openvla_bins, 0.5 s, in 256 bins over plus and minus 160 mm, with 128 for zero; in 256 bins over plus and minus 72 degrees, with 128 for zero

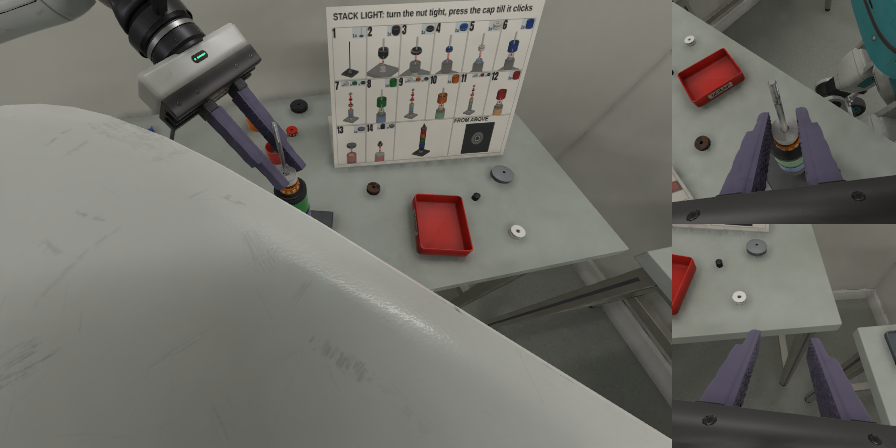R 457 86 304, 4 -27 96, 100 5 -3, 50. L -68 -73 354, 60 68 42, -54 73 -42, 27. Base. Head 35 60. Camera 473, 0 -50 -87

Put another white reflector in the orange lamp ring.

128 128 128 128 128 128 100 128 130 132 128 128 128 44 128 128 128 128 128
